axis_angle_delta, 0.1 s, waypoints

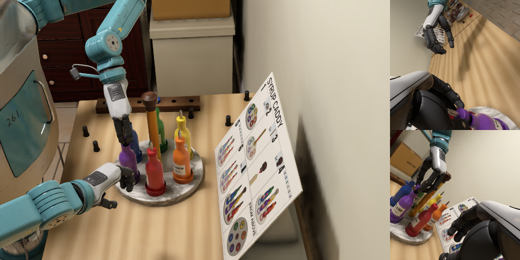R 422 -148 193, 16 38 -91, 38 83 41, 30, tips 15 24 124, 24 69 125, 6 69 125. L 357 63 176, 6 2 -100, -55 83 -2, 16, tips 16 -30 124, 24 -61 125, 7 -61 125. Base. Camera 789 -874 1026, -20 74 -64, 97 23 -4

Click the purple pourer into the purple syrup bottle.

right position: 0.1 0.1 0.0; thumb: 0.0 -0.1 0.1; index: 0.0 -0.1 0.0; middle: 0.0 -0.1 0.0
left position: 0.0 0.0 -0.6; rotation: -0.86 0.48 -0.16 0.9; gripper: 0.1; thumb: 0.1 -1.8 -0.6; index: -0.2 0.9 -0.3; middle: 0.0 0.9 -0.4
base: 0.0 0.0 0.0
